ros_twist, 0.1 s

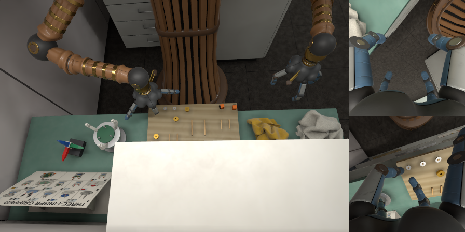R 430 -175 81, 0 0 -100, 88 47 0, 25, tips 0 -23 178, 142 0 161, 0 21 177, -140 0 162. L 341 500 109, 0 0 -100, -1 -100 0, 150, tips 0 85 179, 85 0 179, 0 -84 179, -84 0 179. Base. Camera 861 50 1125, -33 -10 -94, -1 99 -10

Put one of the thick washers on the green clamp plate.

right_twist: {linear: {x: -0.007, y: 0.015, z: -0.025}, angular: {x: 0.00, y: 0.00, z: 0.00}}
right_gripper: {position: 0.029}
right_thumb: {thumb_x: 0.000, thumb_y: -0.015, thumb_z: 0.011}
right_index: {index_x: 0.000, index_y: 0.000, index_z: 0.000}
right_middle: {middle_x: 0.000, middle_y: 0.036, middle_z: 0.012}
right_ring: {ring_x: 0.010, ring_y: 0.000, ring_z: 0.008}
left_twist: {linear: {x: 0.000, y: 0.000, z: 0.000}, angular: {x: 0.00, y: 0.00, z: 0.00}}
left_gripper: {position: 0.150}
left_thumb: {thumb_x: 0.000, thumb_y: 0.000, thumb_z: 0.000}
left_index: {index_x: 0.000, index_y: 0.000, index_z: 0.000}
left_middle: {middle_x: 0.000, middle_y: 0.000, middle_z: 0.000}
left_ring: {ring_x: 0.000, ring_y: 0.000, ring_z: 0.000}
cmd_vel: {linear: {x: 0.000, y: 0.000}, angular: {z: 0.00}}
